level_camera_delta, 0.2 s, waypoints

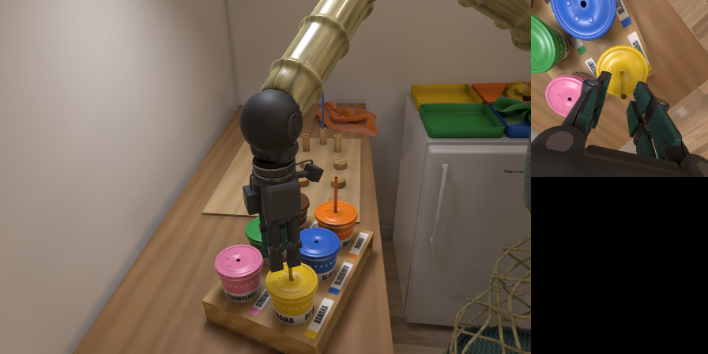R -9 434 513, 0 100 0, 26 0 -97, 34. Camera 1438, -4 49 87, 100 8 0

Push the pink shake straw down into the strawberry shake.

R500486499
